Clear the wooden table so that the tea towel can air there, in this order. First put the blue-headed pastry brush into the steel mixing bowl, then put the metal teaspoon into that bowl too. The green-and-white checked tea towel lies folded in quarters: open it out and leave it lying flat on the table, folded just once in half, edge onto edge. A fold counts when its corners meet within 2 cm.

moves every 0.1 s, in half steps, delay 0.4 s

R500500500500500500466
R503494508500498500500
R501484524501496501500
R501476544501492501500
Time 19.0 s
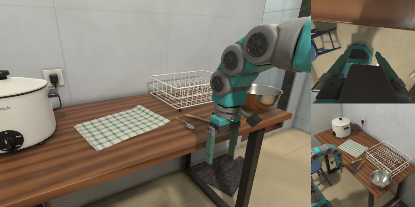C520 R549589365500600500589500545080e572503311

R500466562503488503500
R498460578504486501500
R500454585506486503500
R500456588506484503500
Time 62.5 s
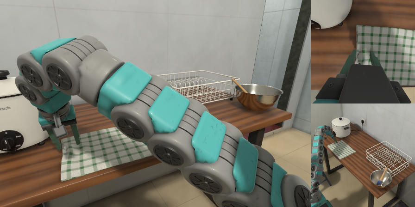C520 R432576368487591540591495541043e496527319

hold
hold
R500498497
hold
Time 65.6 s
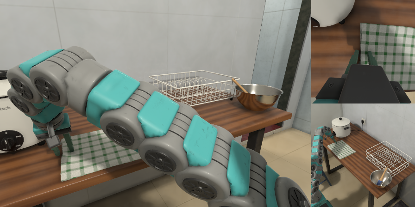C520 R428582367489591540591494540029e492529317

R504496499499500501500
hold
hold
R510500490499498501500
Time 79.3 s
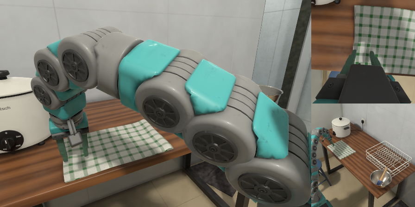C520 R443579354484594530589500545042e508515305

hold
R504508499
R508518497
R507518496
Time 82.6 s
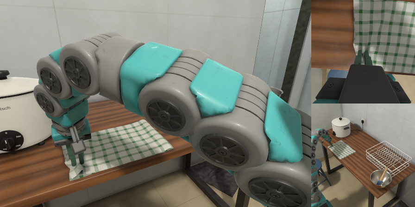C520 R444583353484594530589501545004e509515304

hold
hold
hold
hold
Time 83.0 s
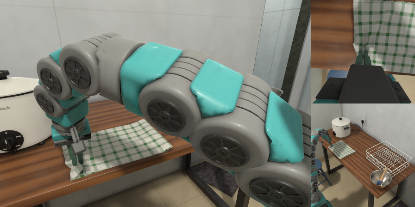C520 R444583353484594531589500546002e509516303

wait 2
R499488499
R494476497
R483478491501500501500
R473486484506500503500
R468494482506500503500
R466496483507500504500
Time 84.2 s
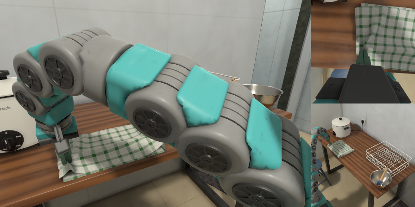C520 R435579349484592535589499545002e503518302

hold
hold
hold
R501506499
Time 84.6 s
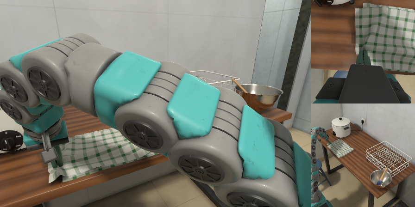C520 R432580348482592536589499545002e502519300

R499514499503500500500
R496514496
R496510496503500503500
R497506497
hold
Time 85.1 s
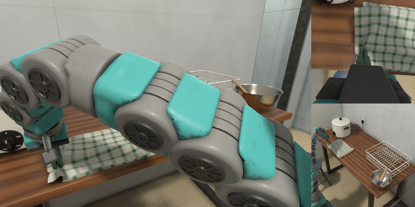C520 R432583348483591537589499545002e501520300

hold
R500506500
R499506499500498500540
R494506497500498500540
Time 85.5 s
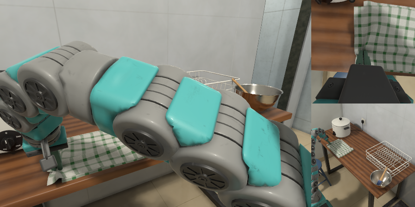C520 R432583348482591538589499545002e501520298

R489506494497500500540
R484506493497500500540
R484506493499500501540
R487506493499500501540
R489506494499500501532
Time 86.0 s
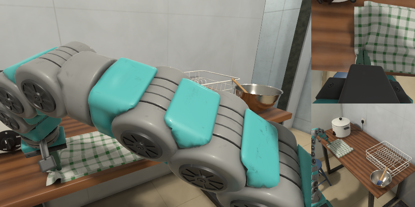C520 R431583347482591538589499545008e500521298

R489506494
R490502496
R492488500
R491474508
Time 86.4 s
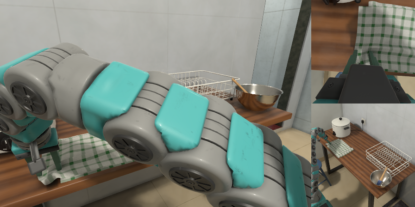C520 R427583345482591538589499545044e498522299

R486466531501500501500
R480470554504500504500
R477484559506500506500
R484490547506500506500
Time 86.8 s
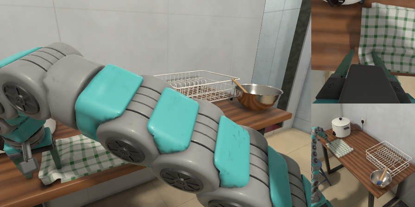C520 R424579346482591538589499545058e495524301

R491496525
R500496508
hold
R503498500501500501500
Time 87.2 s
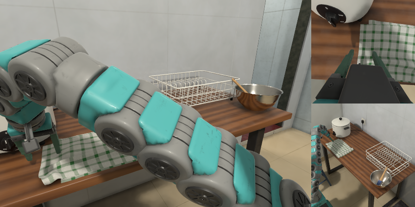C520 R420576357480589541589500545058e491528311

hold
R501500499500500500488
R503514500501500496500
R506526503503502492500
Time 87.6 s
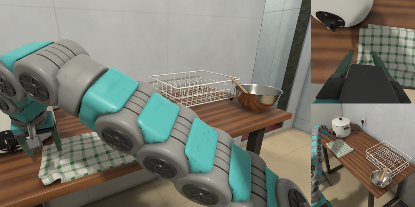C520 R420576358479588541589500545058e491528312

R506526503501504493500
R504520501499502496500
R503514500
R503510500
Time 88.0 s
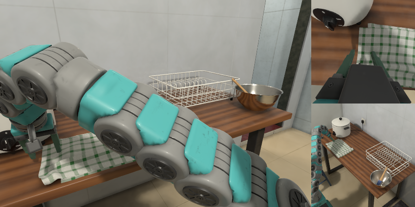C520 R420579358482589543590497544046e490530311

R503506500
hold
hold
hold
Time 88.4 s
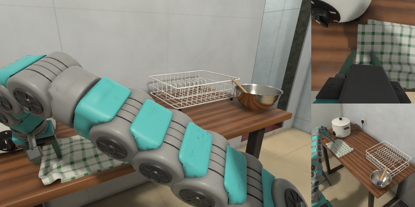C520 R420583358484589542590495544046e489531311

hold
hold
R501506499
hold
hold
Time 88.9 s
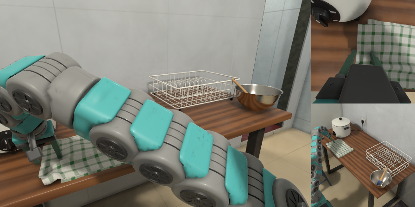C520 R420583358484589543590495544046e489531311

hold
R503506500
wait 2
R503506500500502500460
R503506500500502500460
R500506500497500500460
R501506501497500500460
R500506500499500501490
R500508497499500501490
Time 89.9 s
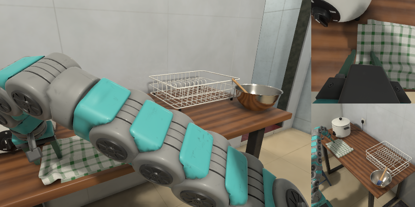C520 R420583358485589544590494543046e488531311

R500508497499500501492
hold
R501508501497500500495
hold
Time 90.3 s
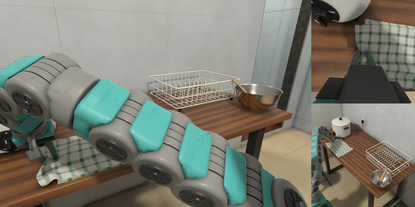C520 R421583358485589543590494543012e488531311

hold
hold
hold
hold
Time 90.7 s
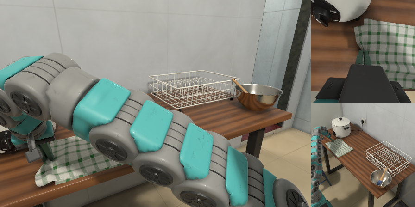C520 R420583358484589543590495543003e488531311

R504488501500500503500
R504478504
R507470504501500504500
R506470503503500506500
R504478499
R501492499
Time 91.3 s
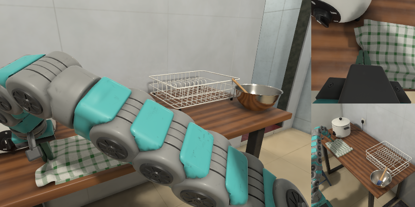C520 R420581359483589543590496543003e489530312

hold
hold
R514502506497500500500
R525506514496500499500
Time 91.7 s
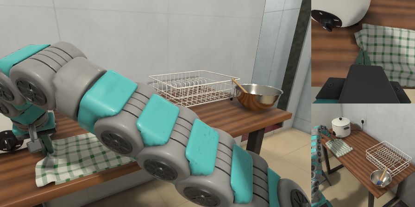C520 R421577359481588544590497543003e491528311

R530508516494502497500
R527512516496502496500
R524512513497500497500
R521510510
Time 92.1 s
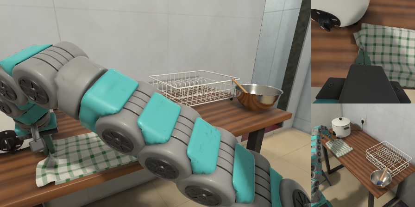C520 R424578360482589542590498544003e493527311

R516506504
hold
R500498500
hold
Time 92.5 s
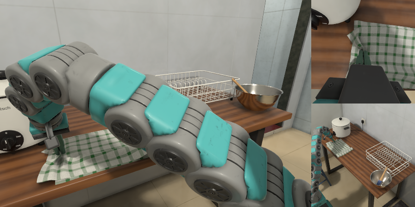C520 R429581363484590540590497543003e496525312

hold
hold
R501496499500500500540
R501498499500500500540
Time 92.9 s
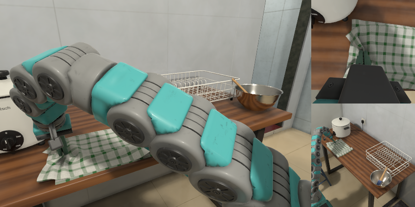C520 R429581364484590540590497543003e496525312

R503498500500500500540
R503498500501500501540
R503498500501500501540
R501496499500500500535
hold
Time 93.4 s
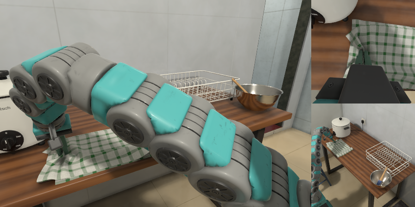C520 R429581364484590540590497543018e496525312

hold
R503498500
hold
hold
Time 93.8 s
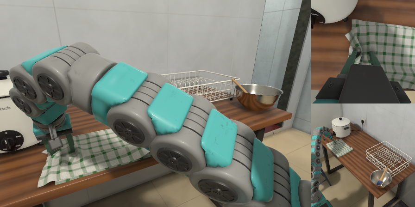C520 R429581364484590541590497543050e496525312

R499484496
R497468492
R489468486501500501500
R479478479504502504500
